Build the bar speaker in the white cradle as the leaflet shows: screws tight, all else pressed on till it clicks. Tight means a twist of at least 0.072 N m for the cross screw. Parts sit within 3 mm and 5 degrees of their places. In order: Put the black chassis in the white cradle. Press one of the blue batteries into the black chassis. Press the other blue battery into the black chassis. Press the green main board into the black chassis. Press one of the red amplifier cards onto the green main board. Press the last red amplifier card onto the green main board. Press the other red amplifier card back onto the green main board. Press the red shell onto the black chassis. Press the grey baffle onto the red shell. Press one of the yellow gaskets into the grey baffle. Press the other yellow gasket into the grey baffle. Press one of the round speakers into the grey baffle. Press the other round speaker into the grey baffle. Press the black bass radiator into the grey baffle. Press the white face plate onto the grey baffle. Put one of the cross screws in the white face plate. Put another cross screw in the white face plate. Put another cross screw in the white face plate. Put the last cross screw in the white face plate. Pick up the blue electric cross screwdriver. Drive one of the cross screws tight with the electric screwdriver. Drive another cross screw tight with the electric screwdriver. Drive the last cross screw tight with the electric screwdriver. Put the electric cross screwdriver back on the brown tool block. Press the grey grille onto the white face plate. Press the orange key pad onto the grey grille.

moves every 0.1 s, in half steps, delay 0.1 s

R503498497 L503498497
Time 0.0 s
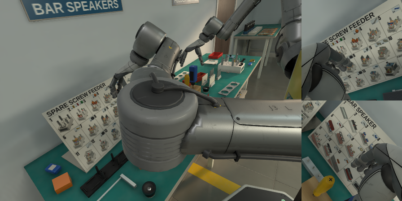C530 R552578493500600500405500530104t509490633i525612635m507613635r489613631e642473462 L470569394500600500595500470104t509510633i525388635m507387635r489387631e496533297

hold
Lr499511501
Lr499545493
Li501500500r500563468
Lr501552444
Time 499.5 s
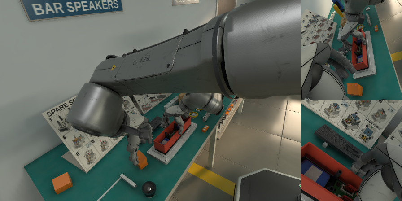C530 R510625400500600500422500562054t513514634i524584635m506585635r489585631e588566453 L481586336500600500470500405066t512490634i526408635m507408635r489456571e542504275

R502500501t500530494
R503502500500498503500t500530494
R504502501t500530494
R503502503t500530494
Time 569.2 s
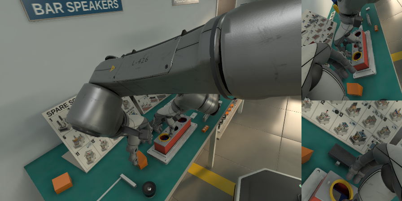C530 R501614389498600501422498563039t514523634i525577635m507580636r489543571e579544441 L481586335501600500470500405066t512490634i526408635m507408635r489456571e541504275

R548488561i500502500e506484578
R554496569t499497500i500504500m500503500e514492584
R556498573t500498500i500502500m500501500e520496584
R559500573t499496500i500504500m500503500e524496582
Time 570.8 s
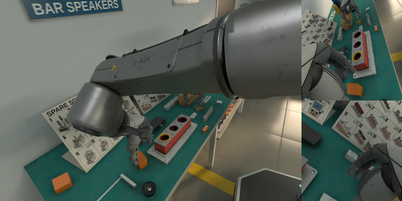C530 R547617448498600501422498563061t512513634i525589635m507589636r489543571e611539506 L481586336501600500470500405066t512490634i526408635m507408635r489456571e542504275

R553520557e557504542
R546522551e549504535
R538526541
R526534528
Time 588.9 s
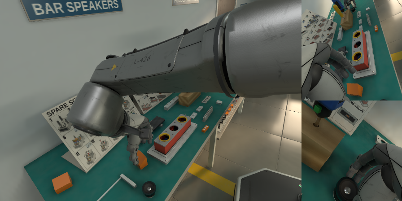C530 R585633519498600501422498563044t514520634i526581635m507580635r489543569e674531530 L481586336500600500470500405066t512490634i526408635m507408635r489456571e542505275

Rt501509499i500495499m500496499r500500497
Rt500508499r500500497
Rt500508499r500500497
Rt500508499r500501497
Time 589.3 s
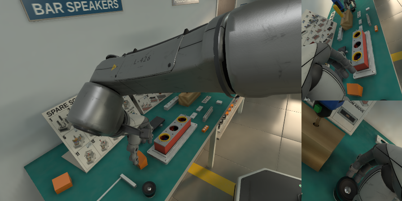C530 R585633519498600501422498563044t514520634i526580635m507580635r489543565e674531530 L481586336500600500470500405066t512490634i526408635m507408635r489456571e542505275

hold
Rt500509499r500501497
hold
hold
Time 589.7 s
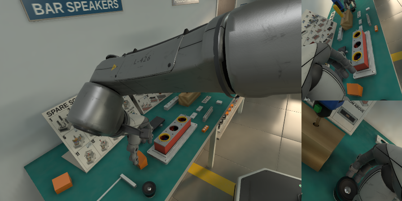C530 R585633519498600501422498563044t514520634i526580635m507580635r489545562e674531530 L481586336500600500470500405066t512490634i526408635m507408635r489456571e542505275

R503486500t500509499i499495500r500501498
R503470500
R504452495
R509440489e511458499
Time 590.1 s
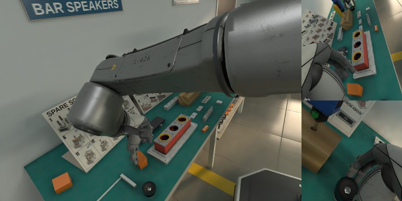C530 R585627519498600501422498563044t514520634i526580636m507580635r489546560e676528530 L481586336500600500470500405066t512490634i526408635m507408635r489456571e542505275

R525438471
R542444452
R544450432
R530454420
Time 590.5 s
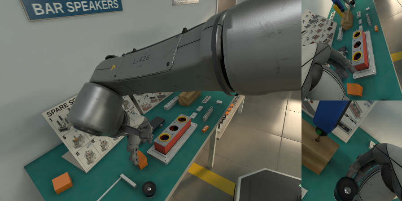C530 R592615509498600501422498563044t514520634i526580636m507580635r489546560e682521530 L481586336500600500470500405066t512490634i526408635m507408635r489456571e541504275

R499466414e460502503
R466480412e419518504
R446490413e392524501
R439492415
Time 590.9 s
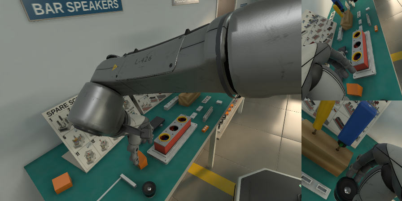C530 R587610491498600501422498563044t514520634i526580636m507580635r489546560e668523530 L481586336500600500470500405066t512490634i526408635m507408635r489456571e541505275

R438494416
R439496418e379526477
R439492418e383520469
R439490418e385518461
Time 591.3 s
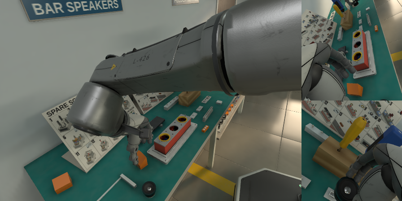C530 R574609473498600501422498563044t514520634i526580636m507580635r489546560e643529525 L481586336500600500470500405066t512490634i526408635m507408635r489456571e541504275

R437494418e391518455
R435494419e396514449
R433496422e403512444
R434498426e411514441
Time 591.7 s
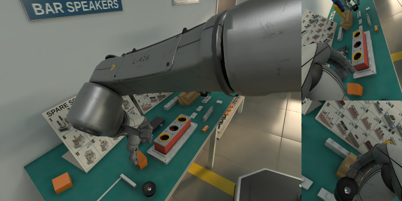C530 R559608455499600501422499563044t514520634i526580636m507580635r489546560e620532514 L481586335500600500470500405066t512490634i526408635m507408635r489456571e541504275

R431498427e418512439
R433498428e423512433
R434498426e429510432
R437498429e436510430
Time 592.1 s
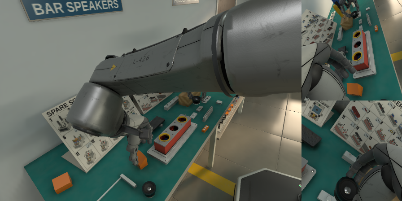C530 R544608439499600501422499563043t514520634i526580636m507580635r489546560e603534499 L481586336500600500470500405066t512490634i526408635m507408635r489456571e541504275

R440498434e445512433
R445494441e453506438
R453500448e461510444
R456498453e467508450
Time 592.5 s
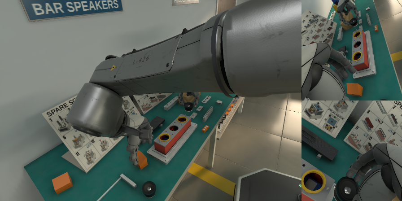C530 R532609425499600501422499563043t514520634i526580636m507580635r489546560e593536486 L481586336500600500470500405066t512490634i526408635m507408635r489456571e541504275

R463500460e473506455
R469500465
R480510477
R491518489
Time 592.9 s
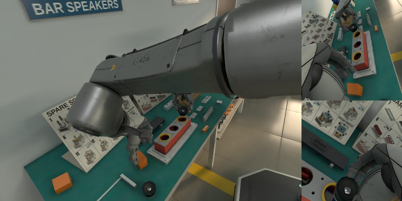C530 R524610418499600501422499563043t514520634i526580636m507580635r489546560e588538477 L481586335500600500470500405066t512490634i526408635m507408635r489456571e542504275

R497520497
R500516500
R503508500
hold
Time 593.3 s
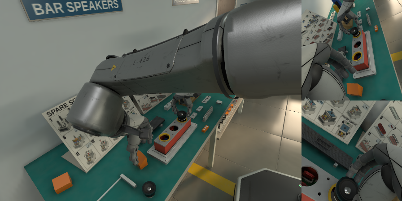C530 R524614417498600501422498563043t514520634i526580636m507580635r489546560e588540476 L481586336500600500470500405066t512490634i526408635m507408635r489456571e542504275

hold
hold
R504498501499500502500
R504500501
R503500503496500502500t501509499m500497500r500501500
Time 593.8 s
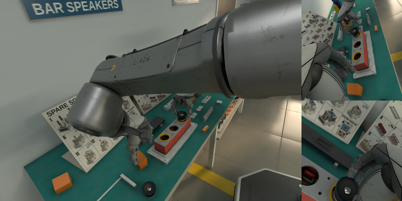C530 R524614417498600500422498563043t514520634i526580636m507580635r489546560e588541476 L481586336500600500470500405066t512490634i526408635m507408635r489456571e542504275

R503500503495500503500
R503500503495500503500
R504500501495500503500
R504500501
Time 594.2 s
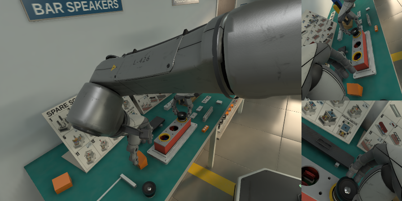C530 R524615417496600496422499563043t514521634i526580636m507580636r489547560e590542478 L481586336500600500470500405066t512490634i526408635m507408635r489456571e542504275

R504500501497500503500
R503504503
R503510503
R503512500
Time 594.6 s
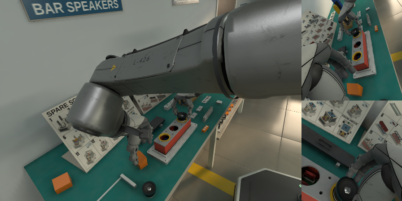C530 R524616417495600495422499563043t514521634i526580636m507580636r489547560e590544479 L481586336500600500470500405066t512490634i526408635m507408635r489456571e542504275

R503512500e498504496
R503510500e498502496
R503508500
R504508501
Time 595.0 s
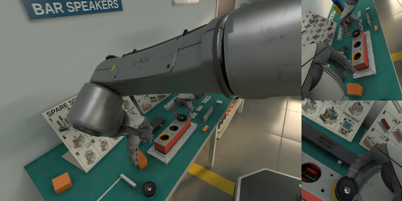C530 R524619417495600495422499563043t514521634i526580636m507580636r489547560e590545478 L481586335500600500470500405066t512490634i526408635m507408635r489456571e542504275

R504506501
R502502501
hold
hold
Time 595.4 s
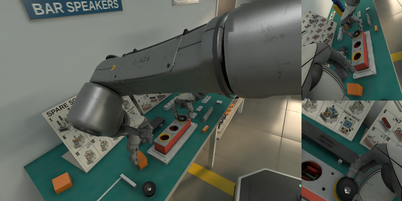C530 R524620417495600495422499563043t514521634i526580636m507580635r489547560e590545478 L481586336500600500470500405066t512490634i526408635m507408635r489456571e542504275

R503500500
R501500498
hold
Rt500506499i499496499m500498500
Rt500502500i500499500m500499500
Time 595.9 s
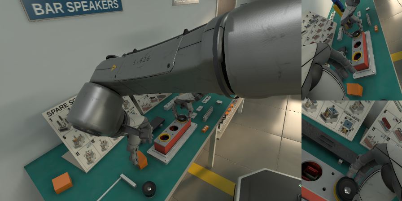C530 R524620417495600495422499563043t514521634i526580636m507580635r489547560e590546478 L481586336500600500470500405066t512490634i526408635m507408635r489456571e542504275

Rt500499500i500501500m500501500
hold
Ri500501500m500502500
R502500501t500499500i500501500
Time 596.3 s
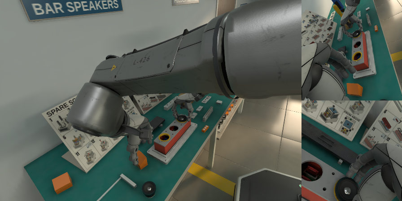C530 R524620417495600495422499563046t513519634i526582636m507580635r489547560e590546478 L481586336500600500470500405066t512490634i526408635m507408635r489456571e542504275

Rt500497500i500503500m500504501
Rt499495500i500504500m500507501
Rt500497500m500508501
Rt500499500i500502500
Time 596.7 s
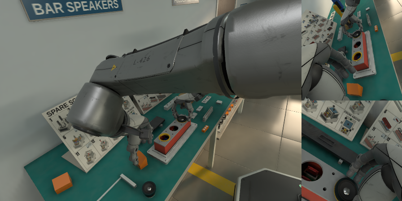C530 R524620417495600495422499563053t513515634i526585636m507584635r489547560e590546478 L481586335500600500470500405066t512490634i526408635m507408635r489456571e542504275

Rt500501500m500501500r500498504
Rm500498500r500497507
Rr500497507
Rr500499506
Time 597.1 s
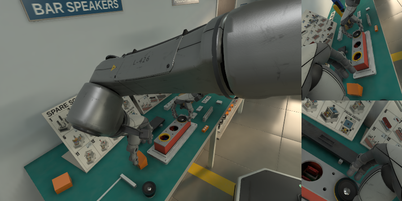C530 R524620417495600495422499563054t513516634i526586636m507586636r489543566e590546478 L481586336500600500470500405066t512490634i526408635m507408635r489456571e542504275

Rr500500504
Rr500500503
hold
Rr500500501
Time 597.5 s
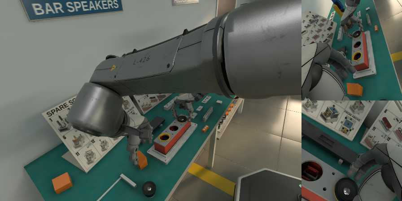C530 R524620417495600495422499563054t513516634i526586636m507586636r489543571e590546478 L481586336500600500470500405066t512490634i526408635m507408635r489456571e542504275

R502498501
R500498503
R500498503
R502496501
R501486498505500497500
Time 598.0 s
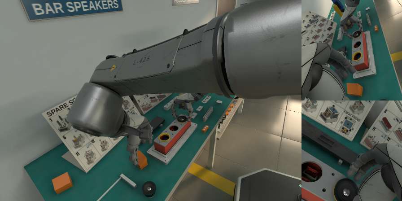C530 R523620417495600495422499563054t513516634i526586636m507586636r489543571e590546478 L481586336500600500470500405066t512490634i526408635m507408635r489456571e542504275

R501476496509500492500
R502480494508500494500
hold
hold
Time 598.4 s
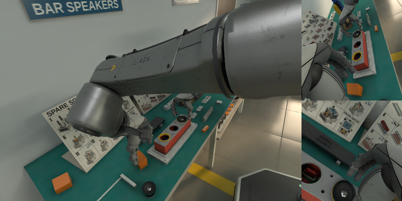C530 R524617417499600500422499563054t513516634i526586636m507586636r489543571e588543475 L481586335501600500470500405066t512490634i526408635m507408635r489456571e542504275

Rt500502500i500498500m500498500
Rt501505500i500495500m500495500
Rt500501500i500499500m500499500
Rt501510499i499495499m500495499r500500499
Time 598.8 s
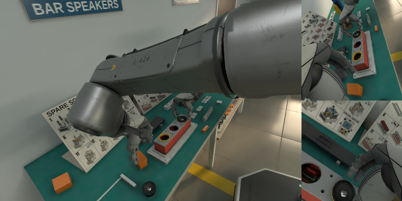C530 R524617417499600500422499563048t513519634i526583636m507583636r489543571e588543475 L481586336500600500470500405066t512490634i526408635m507408635r489456571e542504275

Rt500501500i500497500m500498500r500501500
Rt501503500i500495500m500495500r500500501
Rt500503500i500495500m500495500r500500501
Rt501511498i499495499m500495498r500500499
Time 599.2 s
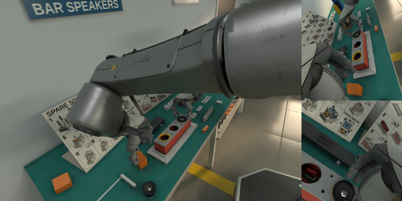C530 R524617417499600500422499563039t514523634i526578636m507578635r489543572e588543475 L481586336500600500470500405066t512490634i526408635m507408635r489456571e542504275

Rt500499500i500499500m500499500r500500499
Rt500499500i501500500
Rt500507498i500495499m500496499r500500499
Rt500500501i500499500m500499500r500500501
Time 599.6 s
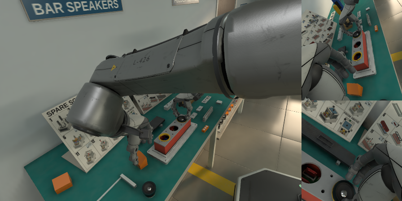C530 R524617417499600500422499563032t515527633i526575635m507575635r489544571e588543475 L481586336500600500470500405066t512490634i526408635m507408635r489456571e542504275

R502500501t500501501i500498500m500497500r500500501
Rt500506500i500497500m500497500r499500500
Rt502521494i499490498m500490497r500500497
R503500500t500501500i500501500m500500501r501500500
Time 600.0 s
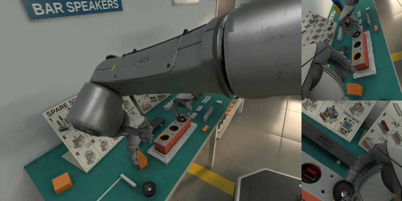C530 R523617417499600500422499563010t517541631i525567634m507568633r489544569e588543475 L481586336500600500470500405066t512490634i526408635m507408635r489456571e542504275

R504504501t499492502i500504501r500500501
R504504501m500505502r500500502
R503504500
R503504500
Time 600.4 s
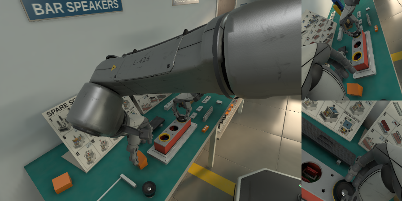C530 R523618417498600500422499563026t515530634i525573635m507572636r489544571e588544475 L481586336500600500470500405066t512490634i526408635m507408635r489456571e542504275

R503506500t500498500
R502508501
R502510501t500497500
R504510501
R504510501
